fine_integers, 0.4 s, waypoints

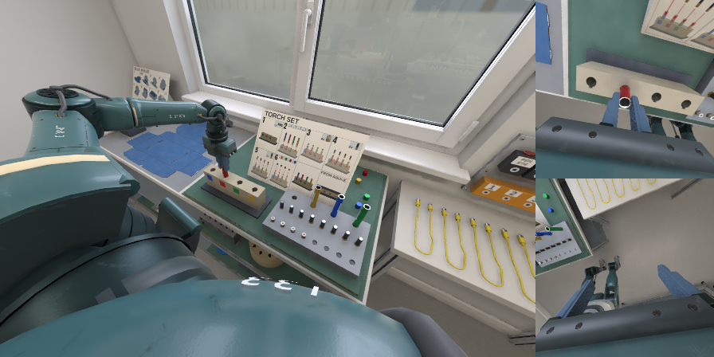R 380 -336 499, 0 0 -100, 0 -100 0, 110. L 402 499 151, -1 1 -100, 12 -99 -1, 18. Base. Head 38 44. Camera 94 50 588, 57 44 -70, 61 -79 0
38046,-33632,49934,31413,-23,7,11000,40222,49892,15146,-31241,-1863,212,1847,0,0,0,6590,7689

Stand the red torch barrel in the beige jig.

38041,-33637,49934,31414,-23,7,11000,40205,49873,15015,-31299,-1858,117,3646,-16,10,1,6567,7684
